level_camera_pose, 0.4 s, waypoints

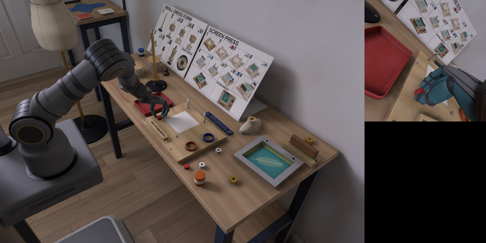R -101 723 911, 2 100 -3, 95 -1 32, 17, tips 13 22 105, 17 52 105, 4 53 105. Base. Camera 762, 0 64 77, 100 0 0
R475681478502600497595499532017t500500500i500500500m500500500 B500500500

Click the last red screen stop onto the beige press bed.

R481669463502600497591500543036t500492499i500510500m500511500 B499500500
